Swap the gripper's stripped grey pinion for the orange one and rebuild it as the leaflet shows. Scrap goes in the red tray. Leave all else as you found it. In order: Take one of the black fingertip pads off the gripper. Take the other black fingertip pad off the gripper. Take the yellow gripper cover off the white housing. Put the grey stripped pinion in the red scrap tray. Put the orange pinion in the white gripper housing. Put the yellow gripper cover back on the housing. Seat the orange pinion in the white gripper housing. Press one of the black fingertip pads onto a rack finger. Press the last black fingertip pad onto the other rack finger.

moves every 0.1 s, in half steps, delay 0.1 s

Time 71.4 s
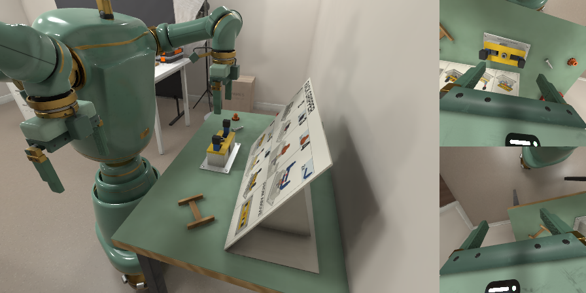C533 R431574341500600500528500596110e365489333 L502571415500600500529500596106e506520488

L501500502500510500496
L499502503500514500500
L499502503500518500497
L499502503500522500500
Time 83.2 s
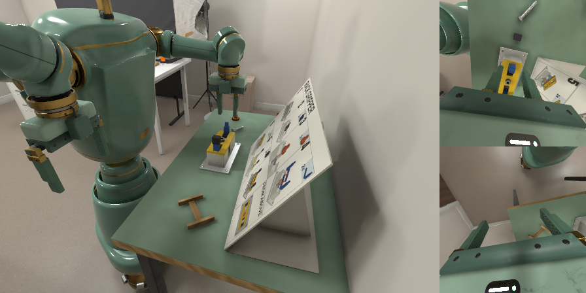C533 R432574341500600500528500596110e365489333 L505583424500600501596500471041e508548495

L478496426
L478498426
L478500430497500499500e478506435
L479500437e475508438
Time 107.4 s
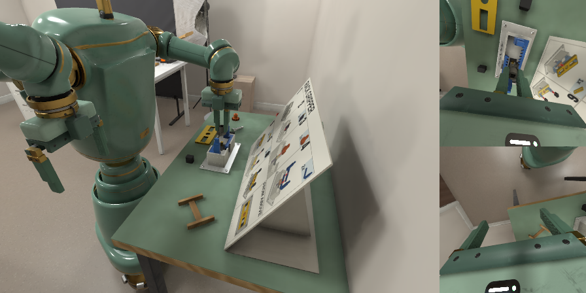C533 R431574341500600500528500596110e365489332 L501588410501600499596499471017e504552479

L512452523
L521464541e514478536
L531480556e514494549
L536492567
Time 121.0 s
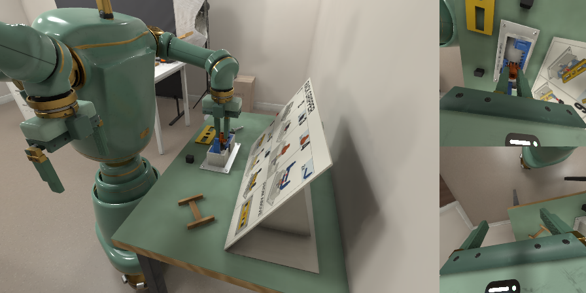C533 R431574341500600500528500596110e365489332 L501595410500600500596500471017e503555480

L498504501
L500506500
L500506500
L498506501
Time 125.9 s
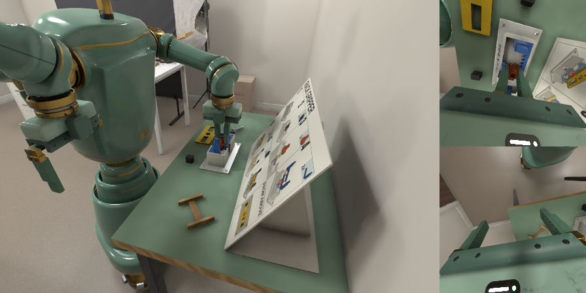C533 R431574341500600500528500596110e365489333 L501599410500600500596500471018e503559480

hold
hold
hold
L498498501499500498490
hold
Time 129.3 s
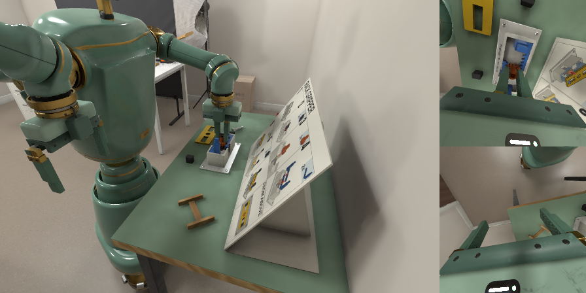C533 R432574341500600500528500596110e365489333 L501598410500600500596500471017e503558480

L498508501
L500508500
L500508500
L500512500
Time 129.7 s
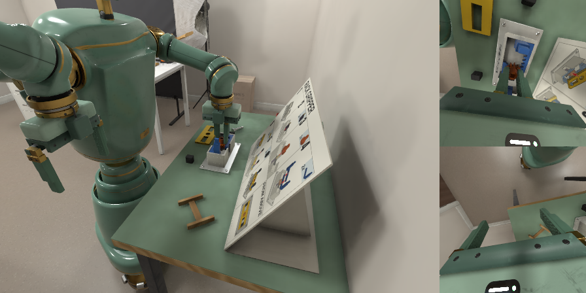C533 R431574341500600500528500596110e365489333 L501600410500600500596500471017e503559480

L500514500
L502516499
L502518499
hold
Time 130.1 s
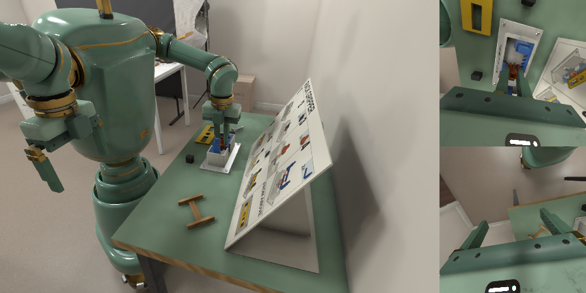C533 R431574341500600500528500596110e365489333 L501600410500600500596500471017e503559480

L503518501
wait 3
L503516501
L503514501
L503512501
L503510501
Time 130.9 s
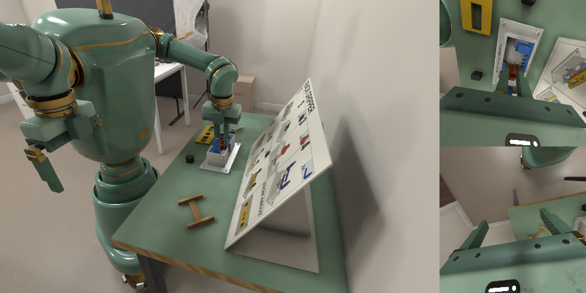C533 R431574341500600500528500596110e365489333 L501600410500600500596500471017e503559480

L503506501
hold
L501504502
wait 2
L501502502500500500509
hold
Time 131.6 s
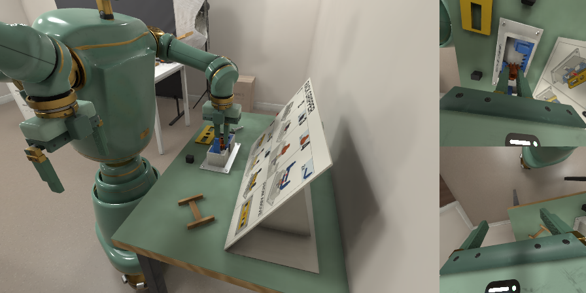C533 R431574341500600500528500596110e365489333 L501600410500600500596500471017e503559480

L501504502500500500509
L501504502500500500509
L501502502500500500509
L501502502502500499509
hold
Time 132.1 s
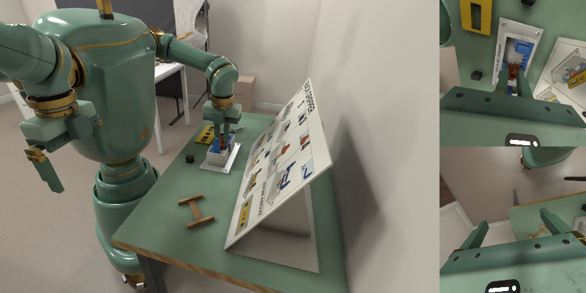C533 R431574341500600500528500596110e365489333 L501600410500600499596500471018e503559480

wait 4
L500500500
L500498500
L500496500
L498494501
L498494501
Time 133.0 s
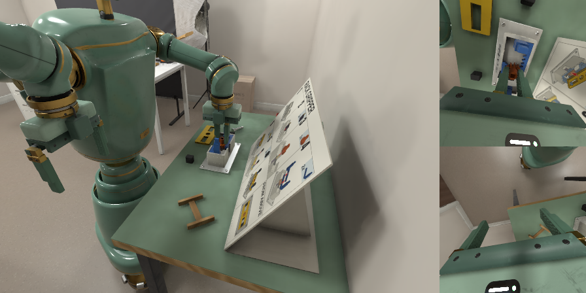C533 R432574341500600500528500596110e365489333 L501600410500600500596500471018e503558480

hold
hold
hold
L500500500500500500490
hold
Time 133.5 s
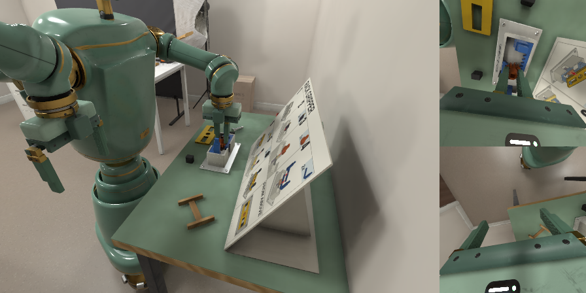C533 R431574341500600500528500596110e365489333 L501599410500600500596500471018e503558480

L500502500
L500504500
hold
L499502503
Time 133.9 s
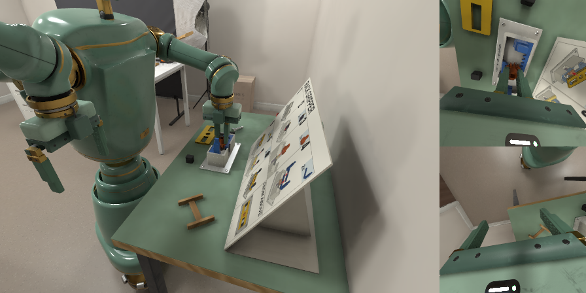C533 R431574341500600500528500596110e365489333 L501600410500600500596500471017e503558480

L499504503e496512502
L500504500
hold
L500504500
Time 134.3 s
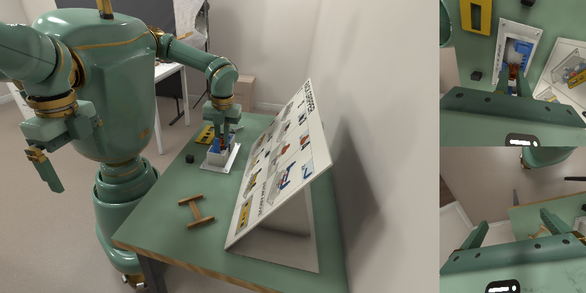C533 R431574341500600500528500596110e365489333 L501600410500600500596500471017e502559480

hold
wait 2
L499502498500500500517
hold
hold
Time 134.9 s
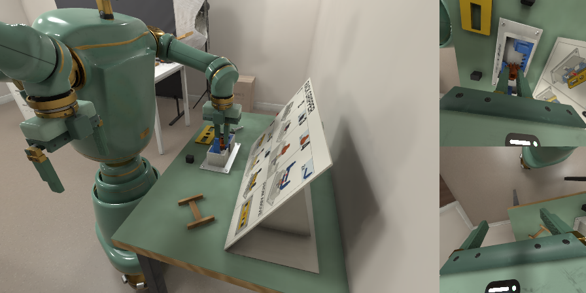C533 R431574341500600500528500596110e365489333 L501600409500600500596500471031e502559479

hold
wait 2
L501494502
L501488502
L500478500
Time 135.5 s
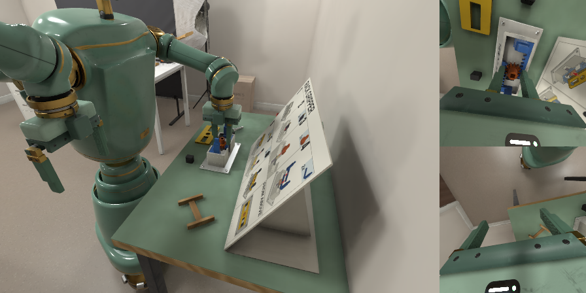C533 R431574341500600500528500596110e365489333 L501600409500600500596500471034e502559479

L500468500
L499458503
L495454507500500500504
L480456519
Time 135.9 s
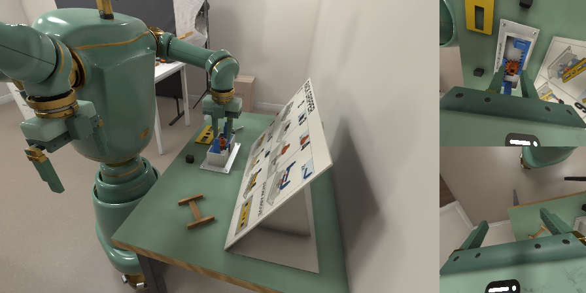C533 R431574341500600500528500596110e365489333 L501594410500600500596500471034e504554479

L464462532500500500508
L453474544
L450490552501500502508e510492542
L456506558
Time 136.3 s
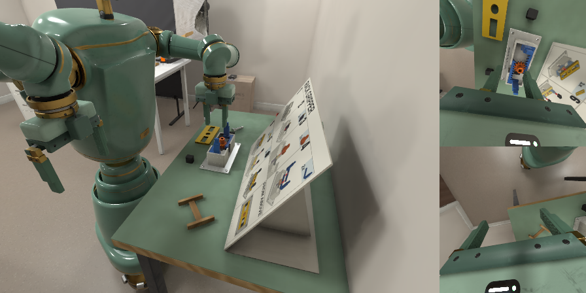C533 R431574341500600500528500596110e365489333 L495586415501600500596499471046e506547485

L463520564501500502509
L476532568
L489540571501500502508
L497542569e495540570
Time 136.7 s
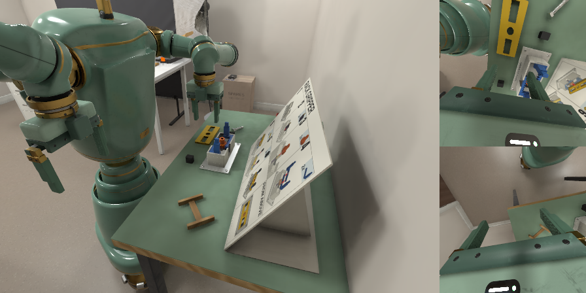C533 R431574341500600500528500596110e365489332 L488589428501600499596499471063e508549496

L501540564500500500503e491542565
L501544551e487542554
L499550538e483544542
L498554523e482546527
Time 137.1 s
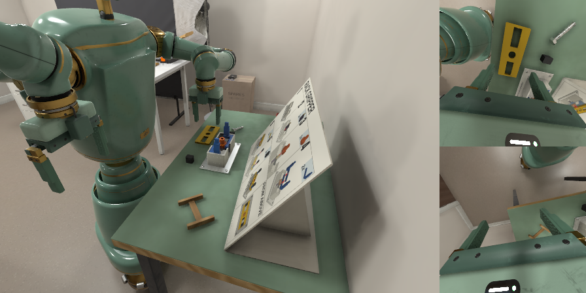C533 R431574341500600500528500596110e365489333 L488599442500600499596499471074e506558510

L500554513e481544516
L501546506e482538509
L499536503e485530505
L498526501e490522503
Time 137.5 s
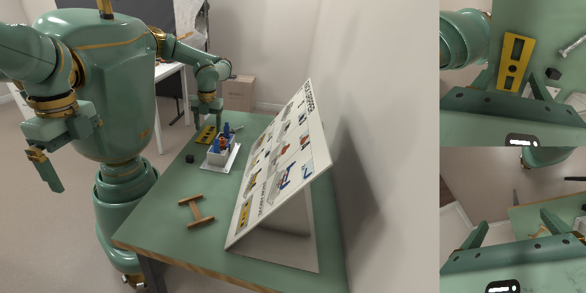C533 R432574341500600500528500596110e365489333 L488610445500600499596500471074e502567514

L498516501e494514501
L498508501
hold
hold
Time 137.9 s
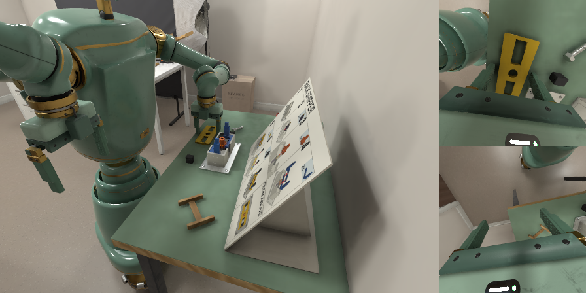C533 R432574341500600500528500596110e365489333 L487614445500600499596500471074e500571515

hold
L502500499
L502500499500500500460
L502500499500500500460
L500498500500500500460
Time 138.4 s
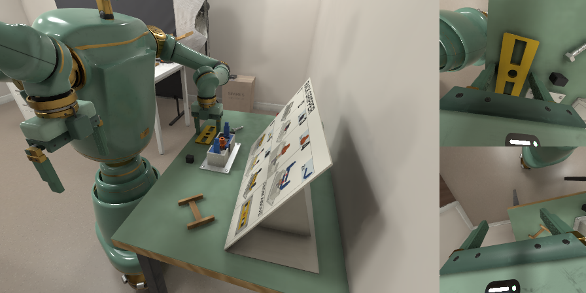C533 R431574341500600500528500596110e365489333 L488614445500600500596500471059e500571515

L498498501500500500490
L498498501500500500490
L500500500500500500490
hold
hold
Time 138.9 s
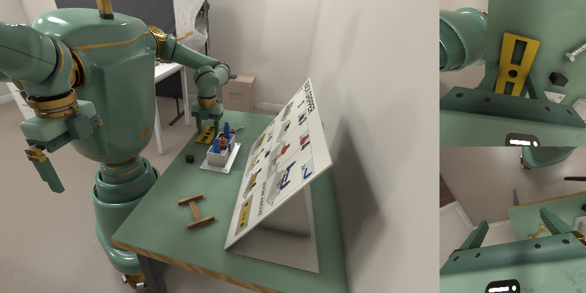C533 R431574341500600500528500596110e365489333 L488614445500600500596500471057e500571515

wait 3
L498494501
L497486499
L498476501
L498466501
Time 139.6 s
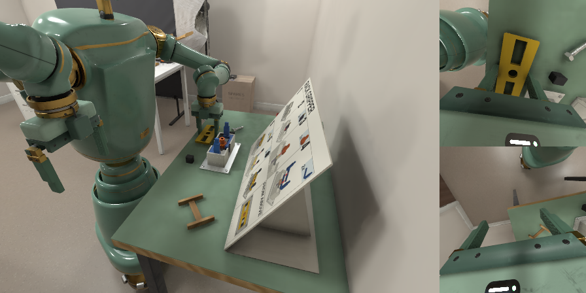C533 R431574341500600500528500596110e365489333 L488613445500600499596500471057e501570514

L498454501
L498448501
L498442501e517454494
L498436501e516450492
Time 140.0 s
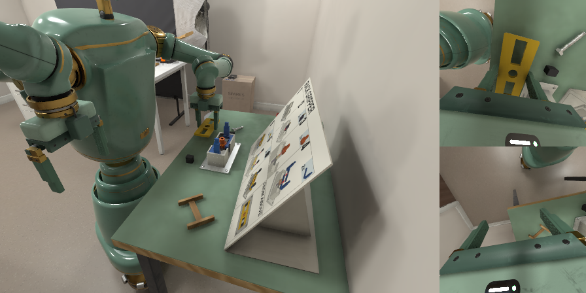C533 R431574341500600500528500596110e365489333 L487604445500600499596499471057e504562514

L498430496e515440490
L500428491e514436484
L507432474e512442471
L517444458e509454457
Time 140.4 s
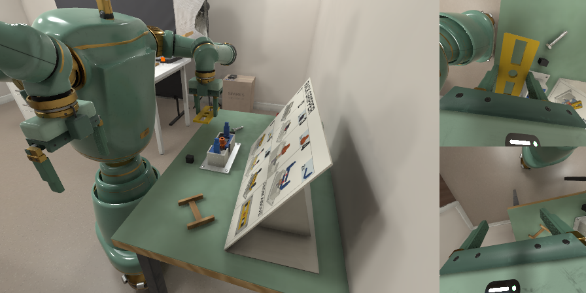C533 R431574341500600500528500596110e365489333 L487590444501600499596499471057e507550512

L524464441e505470444
L526482433e501490436
L526494428
L526500428
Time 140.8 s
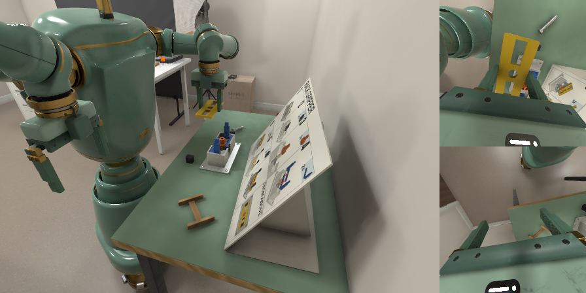C533 R431574341500600500528500596110e365489332 L492581433500600500596500471057e509543500

L526502433
L525500438
L523500443
L521504449
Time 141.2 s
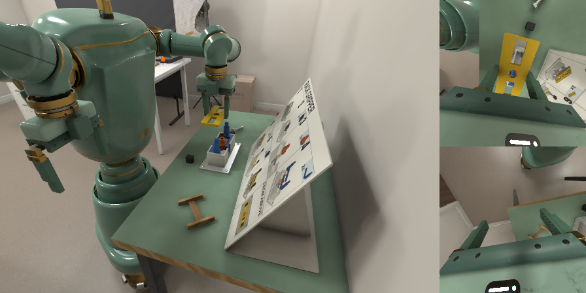C533 R431574341500600500528500596110e365489333 L497581419499600500596501471057e507543487

L514512461
L509518473e490524476
L504518487e494526488
L501514497
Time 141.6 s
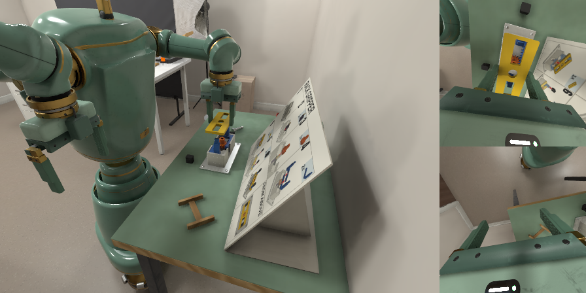C533 R431574341500600500528500596110e365489333 L500584410500600500596500471057e505545479

L501508502
hold
L498500501
hold
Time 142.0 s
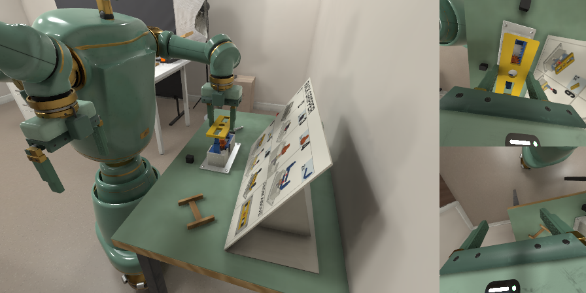C533 R431574341500600500528500596110e365489333 L501586409500600500596500471057e505548479

hold
L501500502
L501504502
L501508502
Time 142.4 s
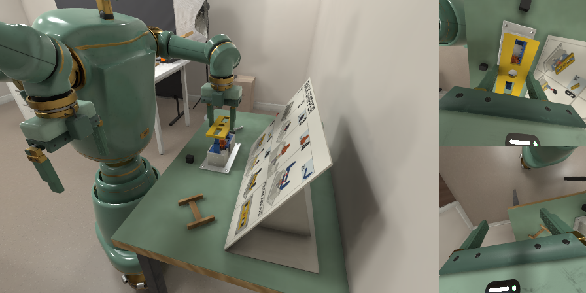C533 R431574341500600500528500596110e365489333 L501586409500600500596500471057e505548479

L499510503
L499510503
L501512502
L500512500
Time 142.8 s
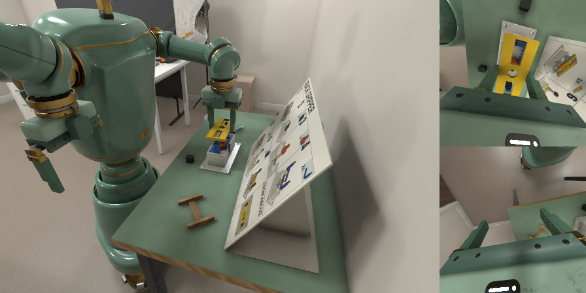C533 R431574341500600500528500596110e365489333 L501588410500600500596500471057e505550479

L500510500
L500508500
hold
L498502501
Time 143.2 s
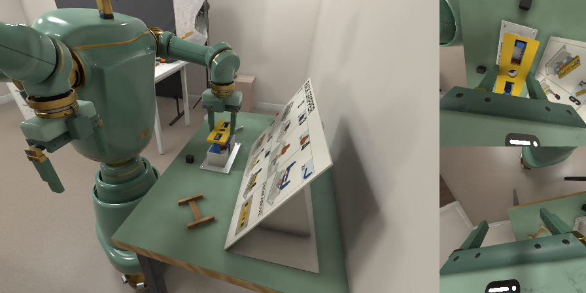C533 R431574341500600500528500596110e365489333 L501591410500600500596500471057e504551480

L498500501
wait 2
L500500500
L500502500
L498506501
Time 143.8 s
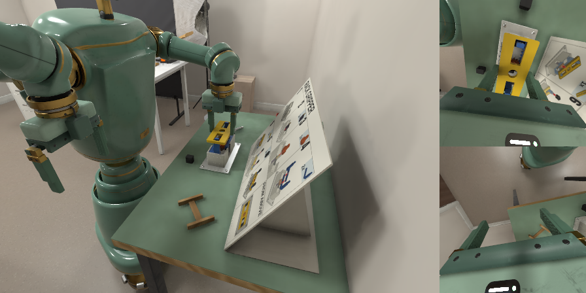C533 R431574341500600500528500596110e365489333 L501591410500600500596500471057e504552480

L498508501
L500506500
L500504500
hold
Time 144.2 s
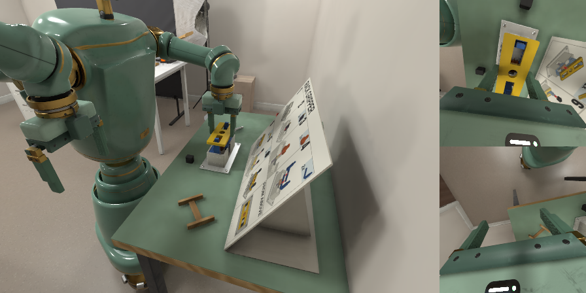C533 R431574341500600500528500596110e365489333 L501593410500600500596500471057e504553480

hold
L500498500
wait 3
L499500503
L499504503
L499506503
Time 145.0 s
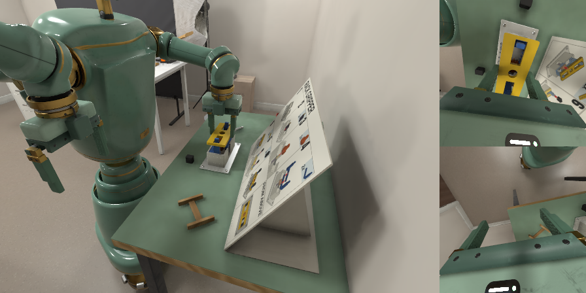C533 R431574341500600500528500596110e365489333 L501593410500600500596500471057e504553480

L500506500
L498508501
L498510501
L499510503
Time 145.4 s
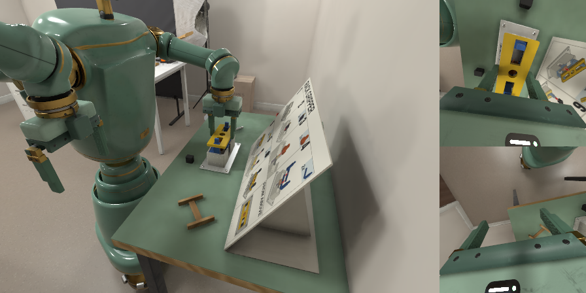C533 R431574341500600500528500596110e365489333 L501595410500600500596500471057e504555480

L498508501
L498506501
hold
L500506500
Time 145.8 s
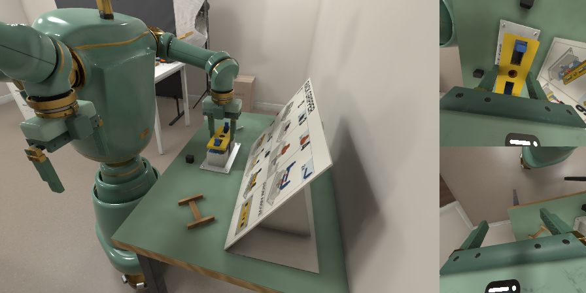C533 R431574341500600500528500596110e365489333 L501596410501600499596499471057e503556480

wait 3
L500504500
hold
L500502500
L499500498
L499498498
L499498498
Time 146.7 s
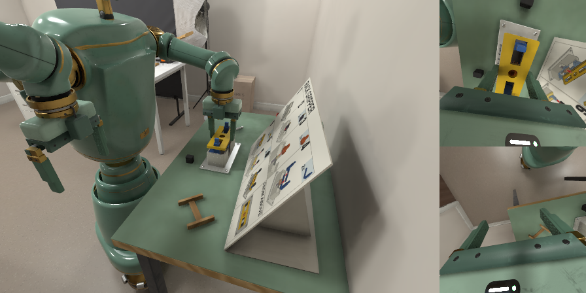C533 R431574341500600500528500596110e365489333 L501596410500600500596500471057e503556480

L499496498
hold
hold
hold
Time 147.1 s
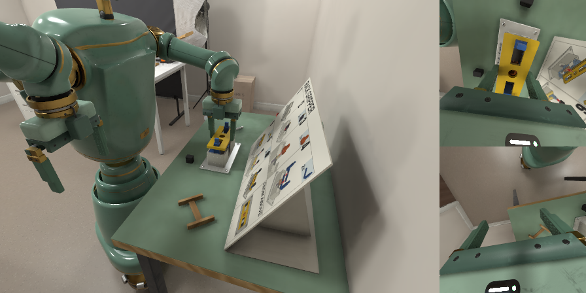C533 R431574341500600500528500596110e365489333 L501596409500600500596500471057e503555480

L499500503
hold
L498502501
L498504501
hold
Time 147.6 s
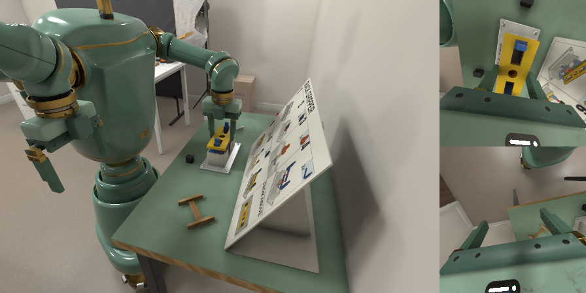C533 R431574341500600500528500596110e365489333 L501596410500600500596500471057e503556480

L498504501
hold
L498506501
hold
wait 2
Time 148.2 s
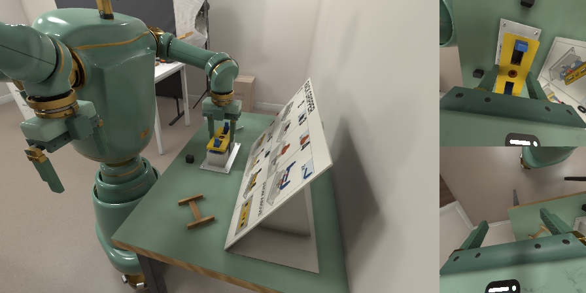C533 R431574341500600500528500596110e365489333 L501597410500600500596500471057e503556480

hold
hold
L500500500
L500502500
L500504500
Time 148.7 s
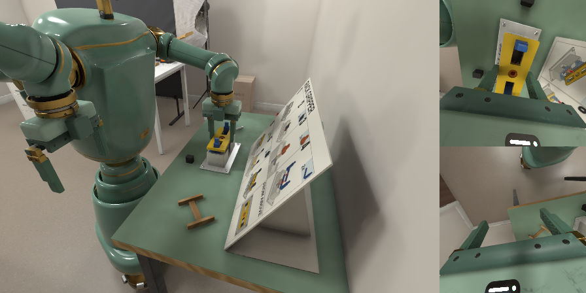C533 R431574341500600500528500596110e365489333 L501597410500600500596500471057e503556480

L501504502
L499506503
L499506503e496512500
L498506501
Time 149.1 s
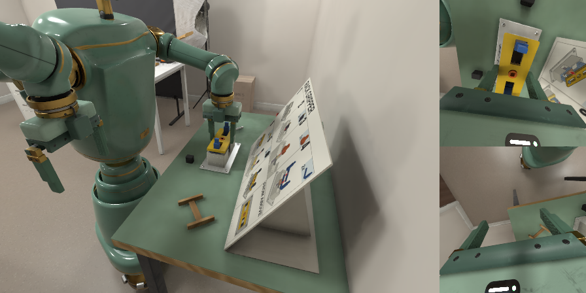C533 R431574341500600500528500596110e365489333 L501599410500600500596500471057e503557480

L500506500
L498508501
L498508501
L500508500
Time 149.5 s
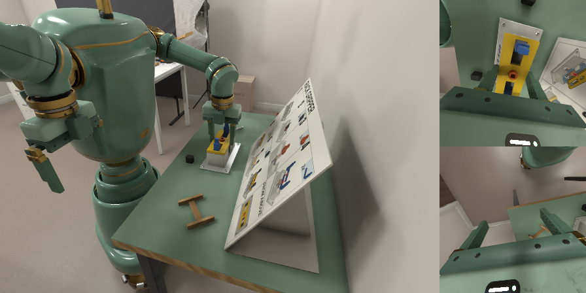C533 R431574341500600500528500596110e365489332 L501600410500600499596500471057e502559480

L500508500
L500510500
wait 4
L500506500
L500504500
L500502500
hold
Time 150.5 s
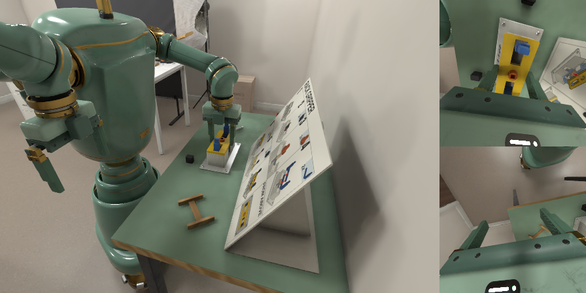C533 R431574341500600500528500596110e365489332 L501600410500600500596500471057e502560480

hold
L500502500500500500509
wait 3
L500502500500500500509
hold
hold
L500500500
L497500499
L499498498
L499496498
